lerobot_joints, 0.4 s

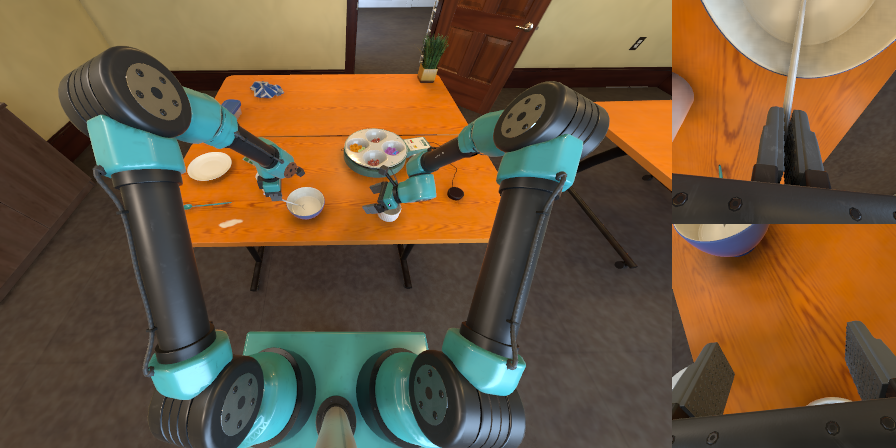R joints 6 47 102 67 37 43, 607 -130 97, 27 77 -57, 95 -33 0, 94. L joints -6 42 111 -38 37 136, 608 222 110, -1 3 -100, -99 -14 1, 6. Camera 42 0 750, 57 0 -82, 0 -100 0
{"right_j1.pos": 5.9, "right_j2.pos": 46.7, "right_j3.pos": 101.7, "right_j4.pos": 66.6, "right_j5.pos": 37.2, "right_j6.pos": 43.0, "right_grip.pos": 100, "left_j1.pos": -5.7, "left_j2.pos": 42.0, "left_j3.pos": 110.8, "left_j4.pos": -38.0, "left_j5.pos": 36.5, "left_j6.pos": 136.4, "left_grip.pos": 6}

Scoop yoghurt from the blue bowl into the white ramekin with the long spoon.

{"right_j1.pos": 15.3, "right_j2.pos": 44.5, "right_j3.pos": 100.4, "right_j4.pos": 58.3, "right_j5.pos": 43.1, "right_j6.pos": 44.2, "right_grip.pos": 100, "left_j1.pos": -5.7, "left_j2.pos": 42.0, "left_j3.pos": 110.8, "left_j4.pos": -38.0, "left_j5.pos": 36.5, "left_j6.pos": 136.4, "left_grip.pos": 0}
